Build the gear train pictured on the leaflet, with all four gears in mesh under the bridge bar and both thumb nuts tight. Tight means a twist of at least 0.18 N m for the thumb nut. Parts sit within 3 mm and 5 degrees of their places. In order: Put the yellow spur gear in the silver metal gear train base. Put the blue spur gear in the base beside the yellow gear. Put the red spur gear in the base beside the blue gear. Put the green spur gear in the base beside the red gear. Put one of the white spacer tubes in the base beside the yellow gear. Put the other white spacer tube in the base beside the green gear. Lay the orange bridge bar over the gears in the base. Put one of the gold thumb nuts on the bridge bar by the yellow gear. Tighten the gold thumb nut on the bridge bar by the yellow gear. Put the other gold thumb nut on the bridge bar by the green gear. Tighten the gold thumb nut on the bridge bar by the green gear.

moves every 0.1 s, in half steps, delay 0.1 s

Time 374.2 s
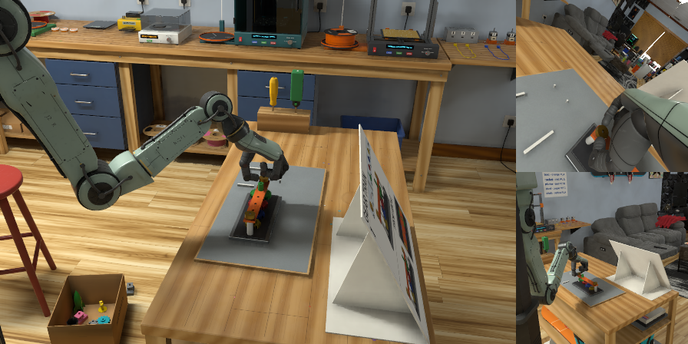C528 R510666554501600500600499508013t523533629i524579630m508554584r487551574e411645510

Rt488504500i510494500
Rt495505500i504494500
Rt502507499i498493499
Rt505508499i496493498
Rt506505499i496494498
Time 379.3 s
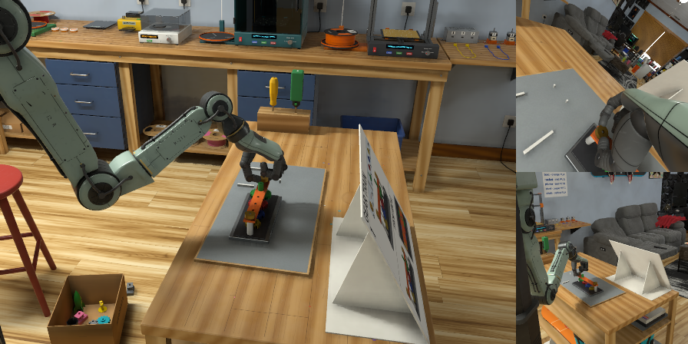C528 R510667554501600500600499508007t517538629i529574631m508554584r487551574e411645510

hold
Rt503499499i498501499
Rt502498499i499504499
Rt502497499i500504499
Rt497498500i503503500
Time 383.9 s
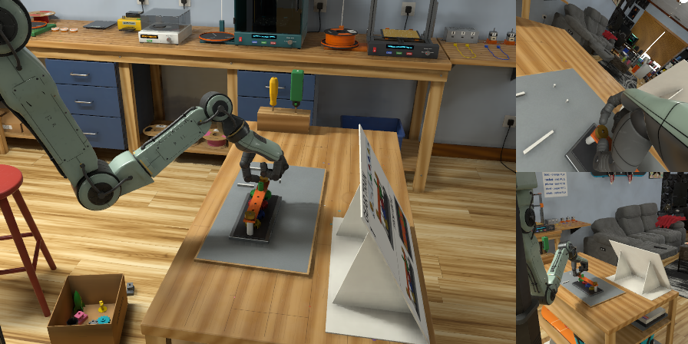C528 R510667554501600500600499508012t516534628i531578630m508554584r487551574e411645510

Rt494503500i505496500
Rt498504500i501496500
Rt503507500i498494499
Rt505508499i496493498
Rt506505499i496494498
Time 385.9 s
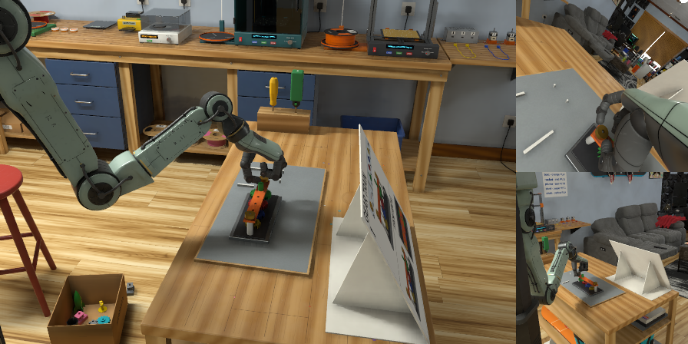C528 R510667554501600500600499508008t509537629i537574630m508554584r487551574e411645510

Rt500502500i500498500
Rt502505499i497495499
Rt505507499i495493499
Rt505507499i495493499
Rt505504500i497495499
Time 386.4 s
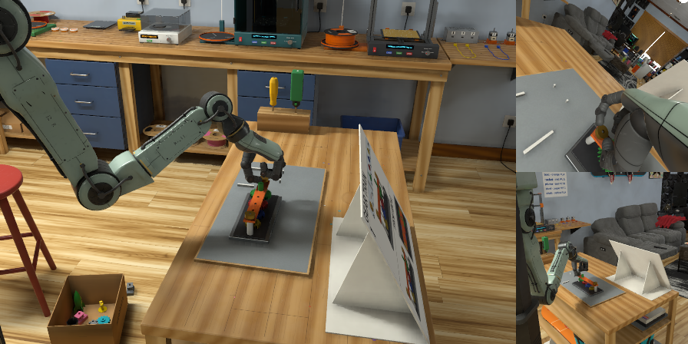C528 R510667554501600500600499508003t509540628i537571629m508554584r487551574e411645510

hold
hold
hold
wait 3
Ri497496497
hold
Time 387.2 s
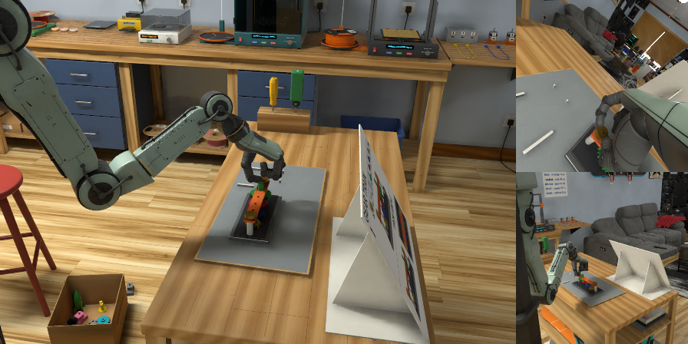C528 R510666554501600500600499508001t511541629i536570631m508554584r487551574e411645510

Rt502502498i499498498
Rt499498499i502501499
Rt497496500i503503500
Rt499496500i500504500
Rt505496500i496506500
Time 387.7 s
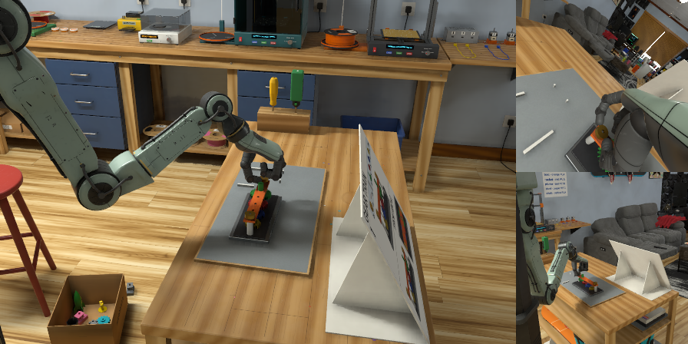C528 R510667554501600500600499508006t509538629i538572630m508554584r487551574e411645510

Rt510496500i490506500
Rt513497500i489504500
Rt499500500i501499500
Rt500499500i499501500m500499503r500499502
Rt502498500i495502500m500499506r500498505
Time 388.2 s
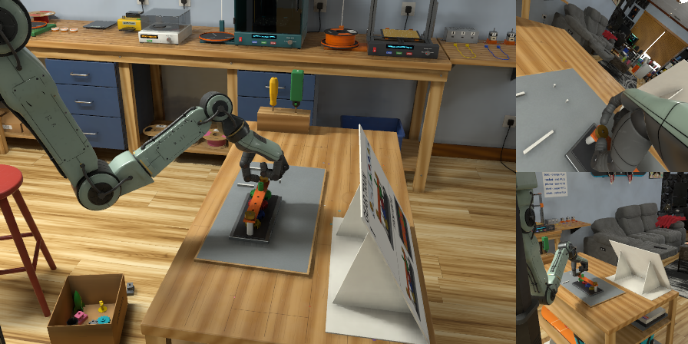C528 R510667554501600500600499508012t518534629i530578630m508554584r487551574e411645510

Rr500498505
Rt503504500i496497500
hold
Ri500496500r500500501
Rt501498500i501496501
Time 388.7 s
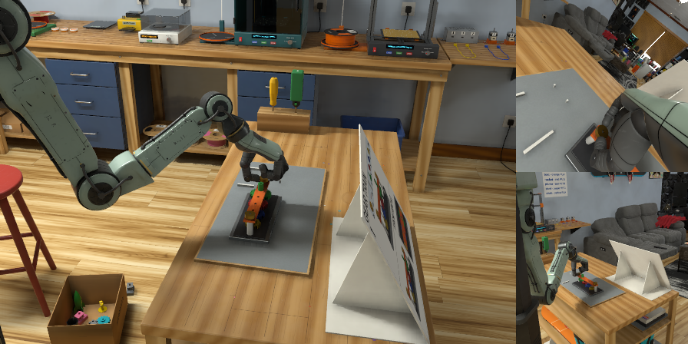C528 R510667554501600500600499508010t522535629i523577630m508553589r487548579e411645510

Ri501496501
Rt500500499i500499499
Rt500504499i500498498m500500497r500500497
Rt500506498i500497497m500499496r500500496
hold
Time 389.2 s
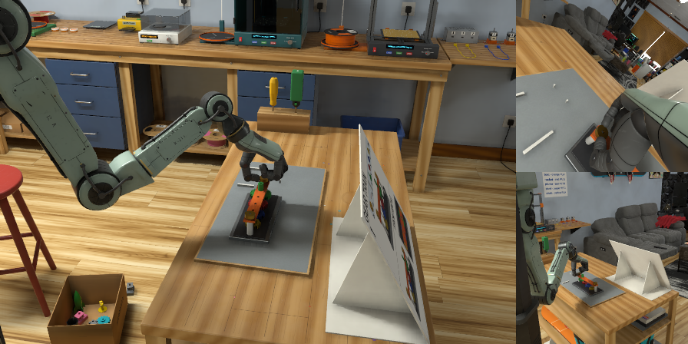C528 R511667554501600500600499508010t522534628i524575630m508553589r487549579e411645510

Ri501495499m500500496r500500497
Rm500500496r500500497
Rm500500496r500500497
Rt501504499m500500496r500501497
Rm500500496r500501497
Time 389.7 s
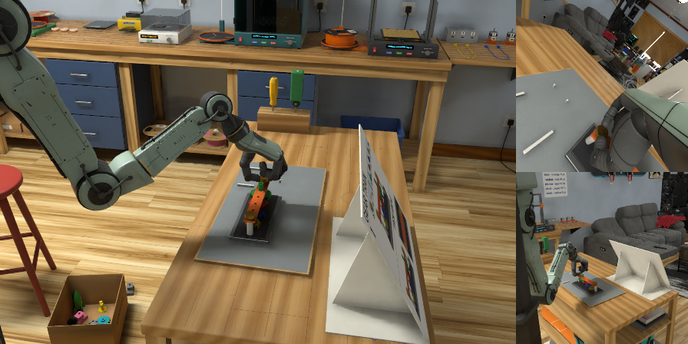C528 R510667554501600500600499508008t522536628i524574631m508552581r487549573e411645510

hold
Rm500501497r500501497
hold
hold
Rm500501499r500501498
hold
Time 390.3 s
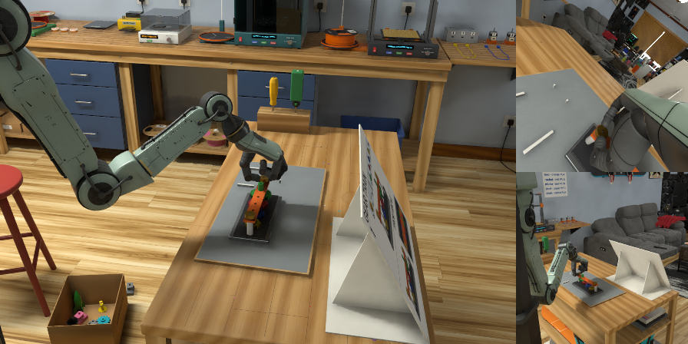C528 R510667554501600500600499508009t523536629i524574631m508553576r487550569e411645510

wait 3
Rt500503499i500498499m500500501r500500501
Rt500498500i500504500m500500503r500499502
Rt499498500i502505500r500499503
Rt494499500i506503500m500500503r500499503
Rt489501500i511498500m500500503r500500503
Rt487503500i512495500r500500502
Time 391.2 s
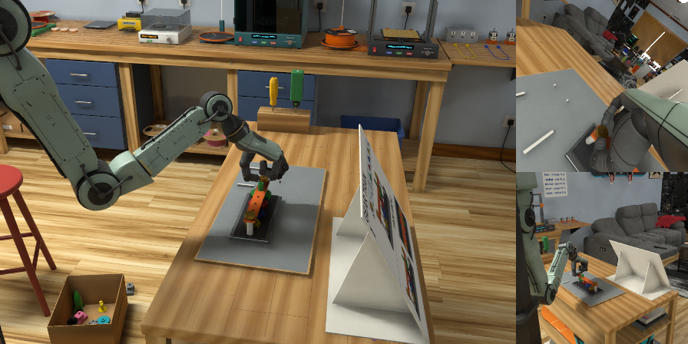C528 R510667554501600500600499508013t521534629i527579631m508554579r487550570e411645510

Rt491504500i508494500m500500502r500500502
Rt497505499i501494499
Rt503507499i497493498m500500501
Rt505508499i495492498m500500501
Rt506505499r500500501
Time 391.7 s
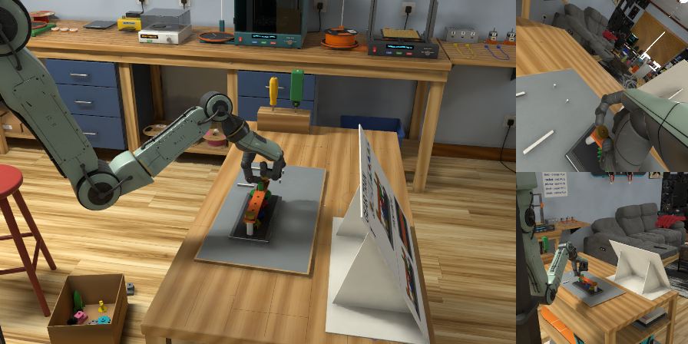C528 R510667554501600500600499508004t508539628i537571630m508554582r487550573e411645510

Ri496496498m500500501
Rt506503498i495496497
Rt507503498i494497497
Rt509503498i494497497
Rt509504498i494496497
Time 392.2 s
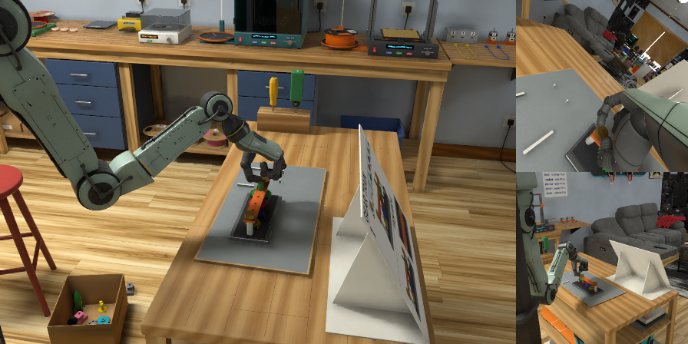C528 R510667554501600500600499508004t513539629i533571631m508554583r487550574e411645510

Rt509504498i495495498m500500501
Rt508505498i496495498
Rt507506497
Rt504499499i499501499
Rt502498499i499504499
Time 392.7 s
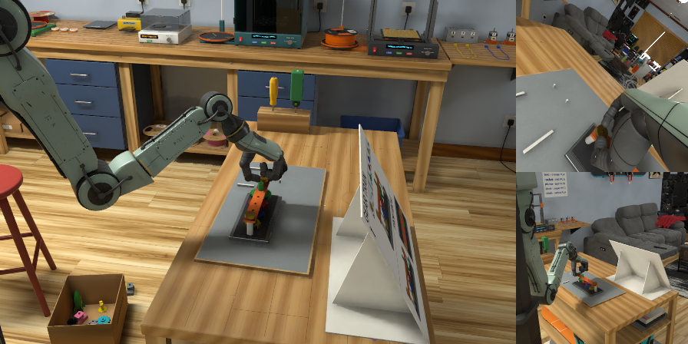C528 R510667554501600500600499508008t522536629i524574631m508554584r487550574e411645510

Rt501497500i499504500
Rt496498500i503503500
Rt490500500i509500500
Rt485503500i513496500
Rt487504500i511494500
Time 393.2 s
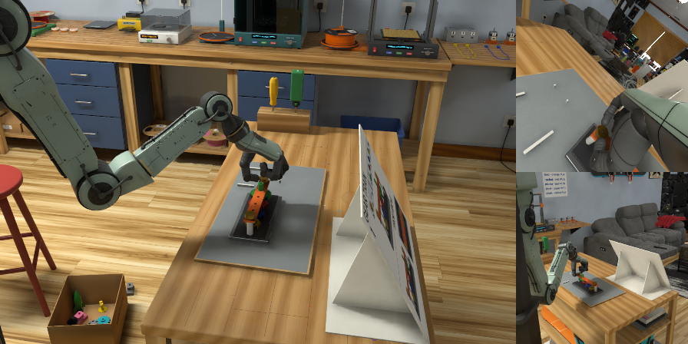C528 R510667554501600500600499508014t519533629i527579631m508554584r487550574e411645510

Rt494505500i505494500r500500501
Rt501507499i499493498
Rt506509499i496492498
Rt506506499i495493498
Rt505504499i496495498
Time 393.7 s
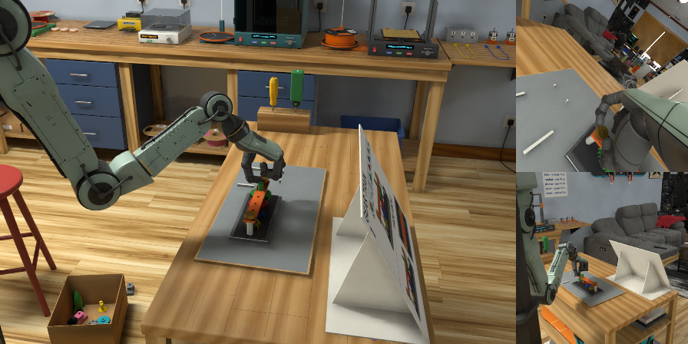C528 R510667554501600500600499508001t510541628i536570630m508554584r487550575e411645510

Rt506503498
Rt507503498i495496497
Rt508503498i494497497
Rt509503498i493497497
Rt509504497i494496497
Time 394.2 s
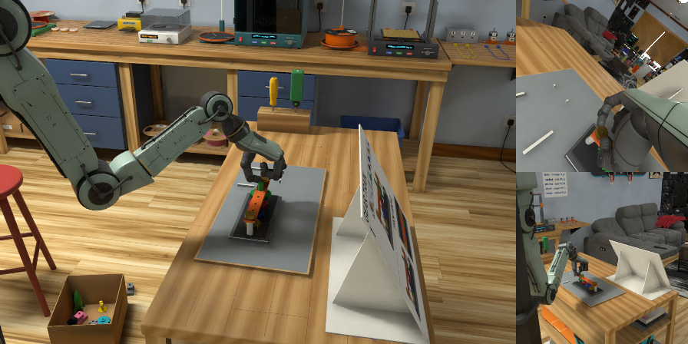C528 R511667554501600500600499508004t513539629i533571631m508554584r487550575e411645510

Rt509505497i495495497
Rt508505498
Rt504499500i498500500
Rt502498499i499503500
Rt502498499i500504500
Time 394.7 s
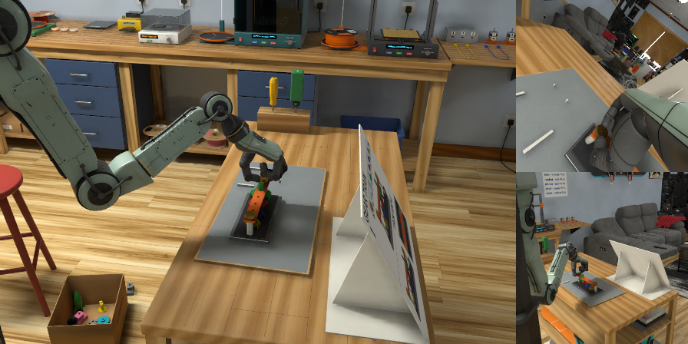C528 R510667554501600500600499508009t523536629i524575631m508554584r487550575e411645510

Rt499498499i501503499
Rt493500500i507501500
Rt487502500i512497500
Rt485504500i513494500
Rt490505500i507494500
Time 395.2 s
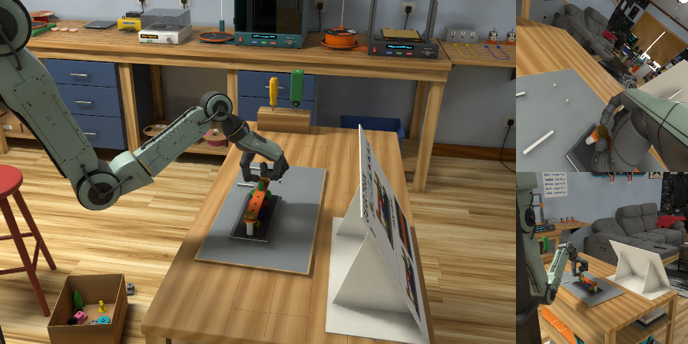C528 R510667554501600500600499508013t519534629i528579631m508554584r487550575e411645510

Rt498506500i501494499
Rt504508499i496493498
Rt506508499i495492498
Rt506505499i496494498
Rt506503499i496495498
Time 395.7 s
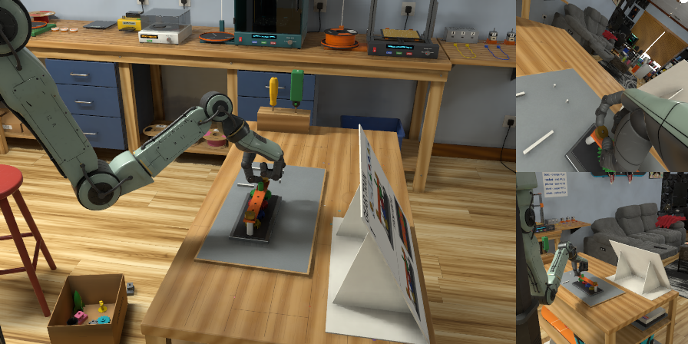C528 R510667554501600500600499508001t510541629i536570630m508554584r487550575e411645510

Rt507503498i495496497
Rt508503498i494497497
Rt509503497i494497497
Rt509504497i494496497
Rt509505497i495495497
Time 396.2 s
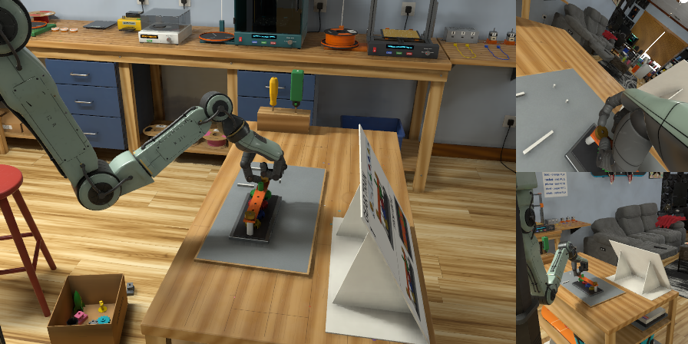C528 R510667554501600500600499508006t515538629i530573631m508554584r487550575e411645510

Rt508505497
Rt507506497
Rt504499500i499501500
Rt503498500i499504500
Rt501498499
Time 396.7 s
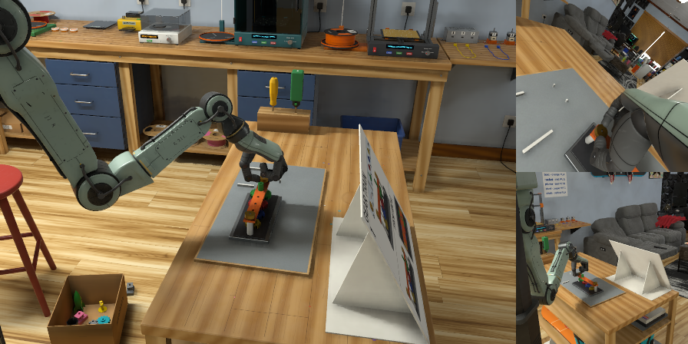C528 R510667554501600500600499508009t523536629i524575631m508554584r487550575e411645509

Rt495499499i504502500
Rt489500500i510499500
Rt485503500i513496500
Rt488505500i510494500
Rt495506499i504494499
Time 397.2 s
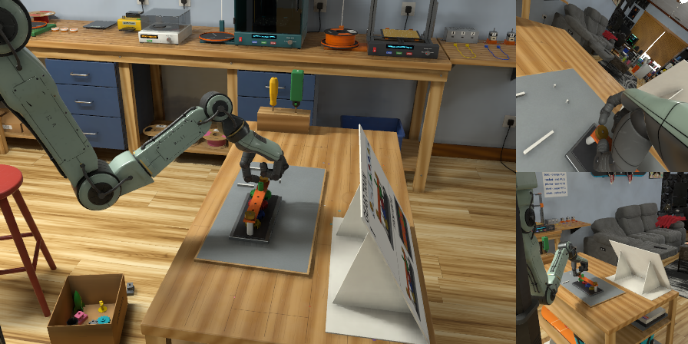C528 R510667554501600500600499508013t516534629i531578631m508554584r487550575e411645510

Rt502507499i498492498
Rt505508499i495492498
Rt506505499
Rt506504499i496495498
R500502500t507504498i496496497
